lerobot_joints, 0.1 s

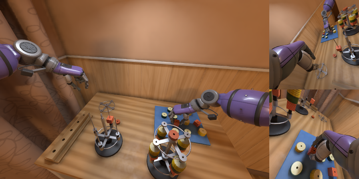R joints 93 59 -104 86 121 -44 -60, 476 -244 56, 0 0 -100, 37 93 0, 24, tips 15 27 124, 23 66 125, 6 66 125, -10 42 56. L joints -55 120 64 81 139 -57 -64, 524 261 261, 13 -10 -99, -36 92 -14, 10, tips 15 -29 124, 15 -65 125, 7 -43 74, -10 -40 66. Torso joints 519. Base. Camera 116 0 533, 82 0 -57, 0 -100 0
{"right_j1.pos": 93.5, "right_j2.pos": 59.3, "right_j3.pos": -103.8, "right_j4.pos": 86.2, "right_j5.pos": 120.7, "right_j6.pos": -44.1, "right_j7.pos": -59.9, "right_grip.pos": 25, "right_thumb_x.pos": 15.2, "right_thumb_y.pos": 27.3, "right_thumb_z.pos": 123.9, "right_index_x.pos": 23.2, "right_index_y.pos": 66.0, "right_index_z.pos": 124.9, "right_middle_x.pos": 5.9, "right_middle_y.pos": 65.9, "right_middle_z.pos": 124.8, "right_ring_x.pos": -9.9, "right_ring_y.pos": 41.8, "right_ring_z.pos": 56.4, "left_j1.pos": -54.7, "left_j2.pos": 120.4, "left_j3.pos": 64.4, "left_j4.pos": 81.4, "left_j5.pos": 138.6, "left_j6.pos": -56.5, "left_j7.pos": -63.5, "left_grip.pos": 10, "left_thumb_x.pos": 15.0, "left_thumb_y.pos": -29.4, "left_thumb_z.pos": 124.3, "left_index_x.pos": 15.2, "left_index_y.pos": -64.7, "left_index_z.pos": 125.5, "left_middle_x.pos": 6.5, "left_middle_y.pos": -43.3, "left_middle_z.pos": 74.0, "left_ring_x.pos": -9.8, "left_ring_y.pos": -40.3, "left_ring_z.pos": 66.1, "t1.pos": 519.3, "forward.pos": 0.0, "left.pos": 0.0, "turn_left.pos": 0.0}

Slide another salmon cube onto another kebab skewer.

{"right_j1.pos": 97.5, "right_j2.pos": 60.7, "right_j3.pos": -103.9, "right_j4.pos": 88.8, "right_j5.pos": 119.9, "right_j6.pos": -46.7, "right_j7.pos": -56.6, "right_grip.pos": 9, "right_thumb_x.pos": 16.0, "right_thumb_y.pos": 35.0, "right_thumb_z.pos": 122.3, "right_index_x.pos": 23.3, "right_index_y.pos": 62.1, "right_index_z.pos": 123.9, "right_middle_x.pos": 6.1, "right_middle_y.pos": 61.7, "right_middle_z.pos": 123.6, "right_ring_x.pos": -9.9, "right_ring_y.pos": 42.1, "right_ring_z.pos": 55.7, "left_j1.pos": -54.6, "left_j2.pos": 120.4, "left_j3.pos": 64.4, "left_j4.pos": 81.5, "left_j5.pos": 138.6, "left_j6.pos": -56.6, "left_j7.pos": -63.5, "left_grip.pos": 10, "left_thumb_x.pos": 15.1, "left_thumb_y.pos": -28.6, "left_thumb_z.pos": 125.0, "left_index_x.pos": 15.2, "left_index_y.pos": -64.8, "left_index_z.pos": 125.1, "left_middle_x.pos": 6.5, "left_middle_y.pos": -43.4, "left_middle_z.pos": 74.2, "left_ring_x.pos": -9.9, "left_ring_y.pos": -40.3, "left_ring_z.pos": 65.5, "t1.pos": 518.9, "forward.pos": 0.0, "left.pos": 0.0, "turn_left.pos": 0.0}
